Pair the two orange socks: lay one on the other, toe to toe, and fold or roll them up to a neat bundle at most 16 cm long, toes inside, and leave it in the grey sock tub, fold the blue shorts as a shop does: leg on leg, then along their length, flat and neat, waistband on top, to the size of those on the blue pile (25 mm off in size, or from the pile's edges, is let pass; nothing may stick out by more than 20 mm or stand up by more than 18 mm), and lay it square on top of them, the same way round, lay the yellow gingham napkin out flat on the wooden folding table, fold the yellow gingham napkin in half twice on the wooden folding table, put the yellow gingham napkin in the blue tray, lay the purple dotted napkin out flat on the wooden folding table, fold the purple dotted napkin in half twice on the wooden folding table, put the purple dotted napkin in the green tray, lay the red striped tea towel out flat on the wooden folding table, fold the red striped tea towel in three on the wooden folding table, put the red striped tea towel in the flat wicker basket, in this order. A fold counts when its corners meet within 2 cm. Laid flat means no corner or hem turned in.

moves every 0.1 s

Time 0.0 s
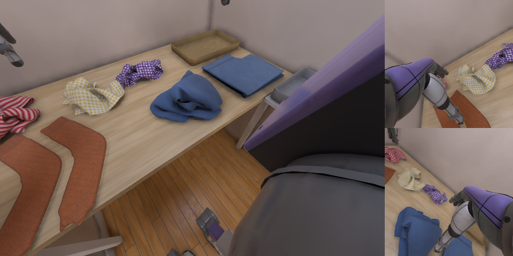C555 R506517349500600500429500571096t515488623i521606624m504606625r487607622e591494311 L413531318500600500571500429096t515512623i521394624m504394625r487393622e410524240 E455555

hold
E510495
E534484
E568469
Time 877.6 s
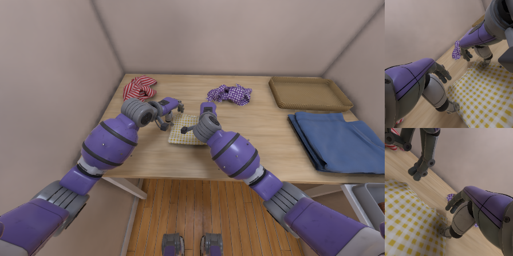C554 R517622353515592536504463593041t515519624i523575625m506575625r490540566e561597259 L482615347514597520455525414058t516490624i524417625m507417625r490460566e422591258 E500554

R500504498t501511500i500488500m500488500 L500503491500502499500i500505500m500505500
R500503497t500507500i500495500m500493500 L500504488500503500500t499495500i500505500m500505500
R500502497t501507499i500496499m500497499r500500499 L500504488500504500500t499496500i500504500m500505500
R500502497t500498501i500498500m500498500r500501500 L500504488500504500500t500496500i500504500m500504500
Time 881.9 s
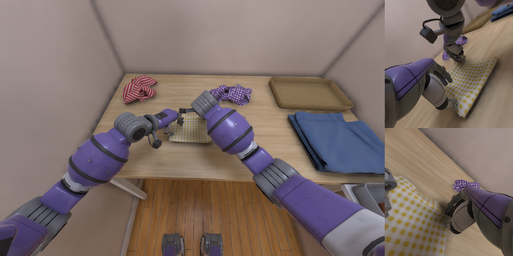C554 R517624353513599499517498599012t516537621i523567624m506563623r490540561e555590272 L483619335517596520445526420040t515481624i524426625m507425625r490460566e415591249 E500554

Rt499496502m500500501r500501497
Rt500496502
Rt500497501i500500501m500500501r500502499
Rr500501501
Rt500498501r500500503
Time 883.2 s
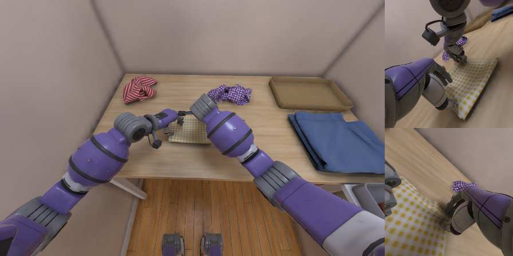C554 R517624353514599504517493598019t515531623i524567625m506563625r490541564e556591271 L483619335518596520445526420040t515481624i524426625m507425625r490460566e415591249 E500554

hold
R501505500
hold
Ri500501501m500501501r500500501
R502505502t500493501i500505501m500506501
R502505503t500486501i500510500m500513500r500500501
R502505504t500484501i500512500m500515500r500499501
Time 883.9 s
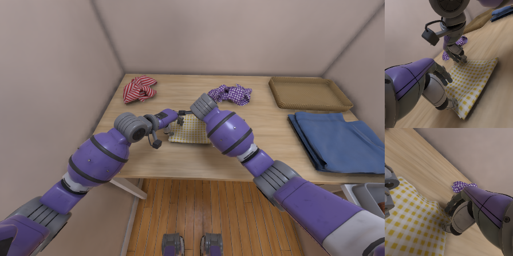C554 R517624354514599504517493598028t515527624i524572626m506569625r490541565e556591271 L483619335518596520445526420040t515481624i524426625m507425625r490460566e415591249 E500554

R502505503t501484501m500511500
R501505502t501484501i500504500r500500501
R501505501t501485501
R501505500t502486500
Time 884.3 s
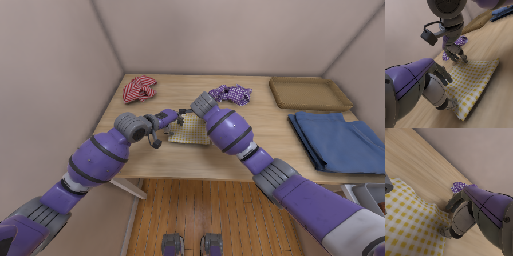C554 R518624356514599504517493598049t514516624i524580625m506580625r490540566e555590272 L483619335517596520445526420040t515481624i524426625m507425625r490460566e415591249 E500554

Rt502488500
Rt503490500
hold
Rt503494501
Rt503496501
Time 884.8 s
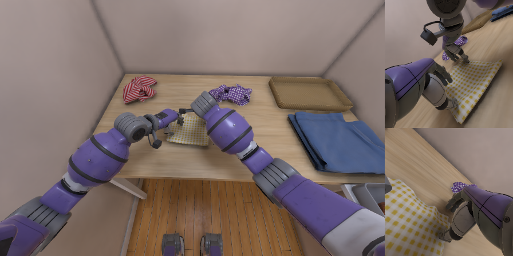C554 R518624356514599504517494598056t514509624i524580625m506580625r490540566e555590273 L483619335518596520445526420040t515481624i524426625m507425625r490460566e415591249 E500554

R500504499502499500500t504497501
R500501499504496501500t504498500
R500496498506493502500
R499490497509490503500t503499500
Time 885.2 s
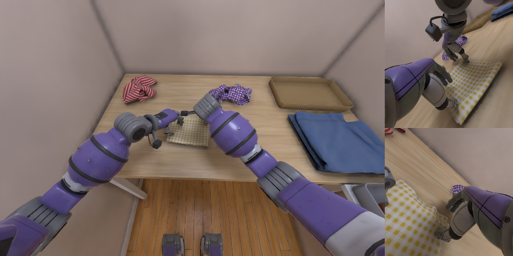C554 R517622355512599511509488599057t517508624i524580625m506580625r490540566e558591270 L483619335518596520445526420040t515481624i524426625m507425625r490460566e415591249 E500554

R498486496510488504500t501501500
R497488493508487504500t498504500
R498491489505488504500t498505500e524500489
R497493485503488504500
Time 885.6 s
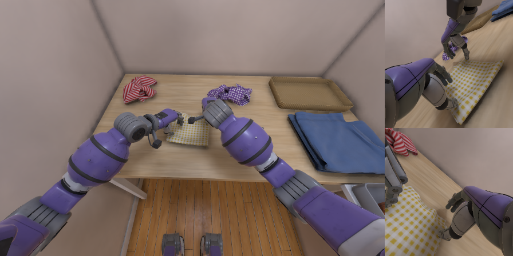C554 R516618352503597522493478597053t516512625i524580625m506580625r490540566e567592265 L483619335518596520445526420040t515481624i524426625m507425625r490460566e415591249 E500554

R497494484502488504500
R497496483502489503500
R497497484502489503500
R495499484501490503500
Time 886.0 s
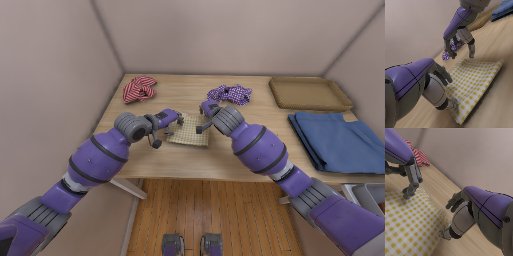C554 R514616345495597525478474594052t515513625i524580625m506580625r490540566e576592260 L483619335518596520445526420040t515481624i524426625m507425625r490460566e415591249 E500554

R495501484500491503500
R495504484499493502500
R495505485499493502500
R494505485500493502500
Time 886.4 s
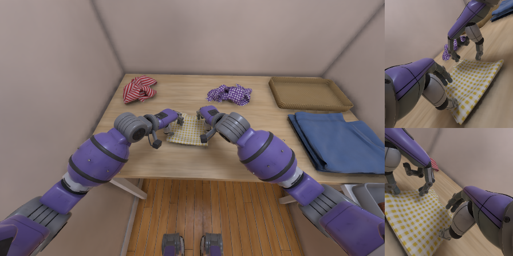C554 R512617338489597524468474591052t515513625i524580625m506580625r490540566e581592257 L483619335518596520445526420040t515481624i524426625m507425625r490460566e415591249 E500554

R495505486500494501500
R496504489499496501500
R497503493499497501500
hold
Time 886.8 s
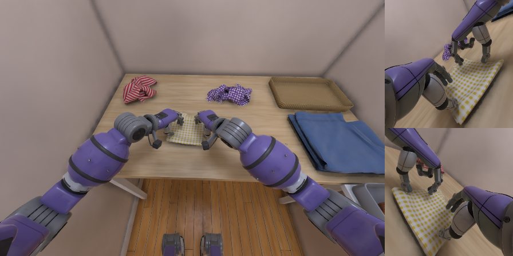C554 R510619334486596522463474589052t515513625i524580625m506580625r490540566e583592254 L483619335518596520445526420040t515481624i524426625m507425625r490460566e415591249 E500554

hold
hold
R500498500499497499500t500494500i500506500m500506500 L497498502499498501500
R500496499499493498500t500489500i500512500m500511500 L493495503499495501500
R500494498498489497500t500484500i500516500m500516500 L488491505498491502500
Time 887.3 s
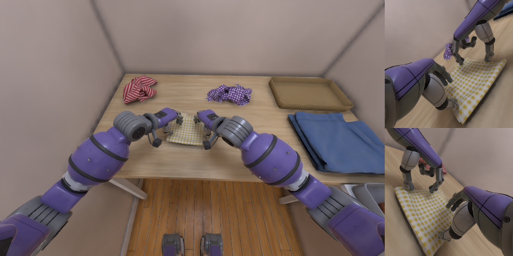C554 R510618334487597521458475588064t515508625i524587626m506586626r490540566e584590255 L481618335516597519448525418040t515481624i524426625m507425625r490460566e415591249 E500554

R499492498497486497500t500483499i500513500m500517499 L484489506498489503500
R499492498496485496500t500486498i500511499m500515499 L484488507498488503500
R498492498496484496500m500509500 L484488507497488503500
R498493499497484496500i500505499 L484488508497488502500
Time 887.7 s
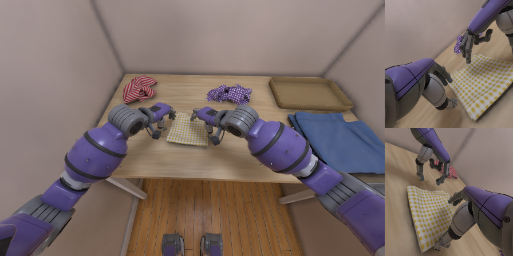C554 R510615333489598514439482577096t515489623i524603625m506606625r490540566e589584263 L474613338509598518462520410040t515481624i524426625m507425625r490460566e417592251 E500554

R497494500497484497500 L483489509497489502500
R496497502497484497500 L484491510497491502500
R495498503498483497500 L483492511496491502500
R494500504498484498500e498487517 L484494512496492501500
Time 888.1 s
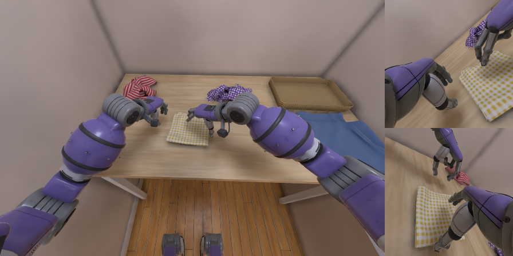C554 R508613333491599508421488560096t515488623i524606624m506607625r490540566e590578270 L467609342504599514475515404040t515481624i524426625m507425625r490460566e418590255 E500554

R494500505499484498500 L484494512496493501500
R494501505499483498500 L484494513496493501500
R494502504498484497500 L484494513496493501500
R493501504498484497500 L484493514496492501500
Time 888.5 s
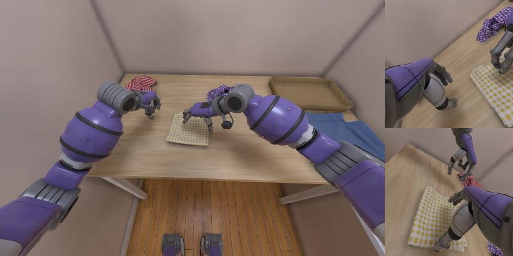C554 R506614335493600504409493540096t515488623i524605624m506607625r490540566e587573277 L460606347502600508485508401040t515481624i524426625m507425625r490460566e418588260 E500554

R493501504499484498500 L484493513496492501500
R494501505499483498500 L484494513496492501500
R494501504499484497500 L484495512496493501500
R494500504499487498500 L487495510497495500500
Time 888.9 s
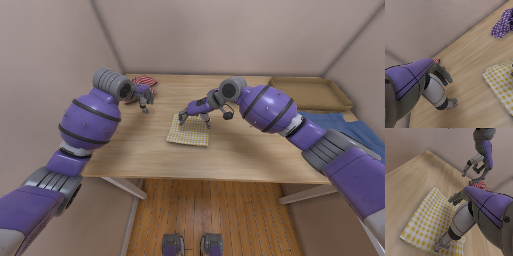C554 R503614336497600501401497516096t515488623i524605624m506607625r490540566e581571283 L453604353500600502497502400040t515481624i524426625m507425625r490460566e419585266 E500554

R496500503499491499500 L491496507498496500500
R499500501500495499500 L496498503
R500500500
L500500500
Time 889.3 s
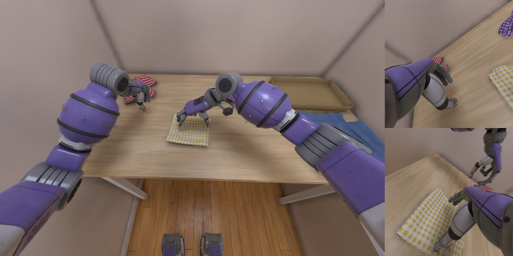C554 R502614337498600500400498507096t515488623i524605624m506607625r490540566e578570285 L450603354500600500500500400040t515481624i524426625m507425625r490460566e419584268 E500554

hold
hold
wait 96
R499501500500497500500
R498502501500492500500
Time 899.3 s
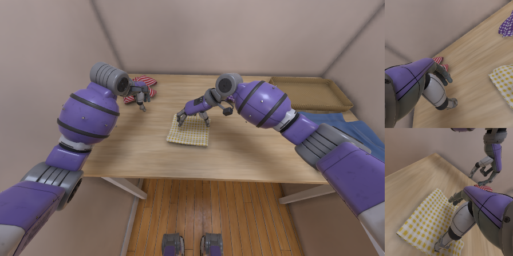C554 R502614337498600500400498506096t515488623i524605624m506607625r490540566e577570286 L450603354500600500500500400040t515481624i524426625m507425625r490460566e419584268 E500554

R497504502500487500500
R496505502500484500500
R496505502500483500500
R496504502500483499500
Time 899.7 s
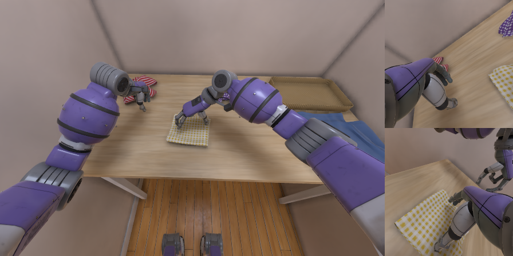C554 R500616338498600500401498484096t515488623i524605624m506607625r490540566e571568289 L450603354500600500500500400040t515481624i524426625m507425625r490460566e419584268 E500554

R496504501500483499500
R496504502500482500500
R496505502500482500500
R496505502500484499500
